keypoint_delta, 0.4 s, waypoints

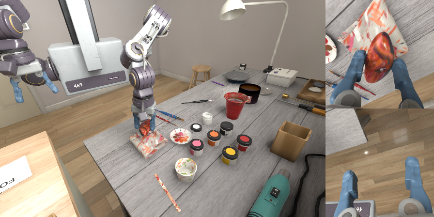R -379 179 410, 0 100 0, -78 0 -63, 72. L -82 332 434, -8 100 2, -98 -8 17, 39. Base. Camera 419, -3 52 85, 100 6 0

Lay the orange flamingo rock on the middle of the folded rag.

R500500500 L500543501509500498492499501
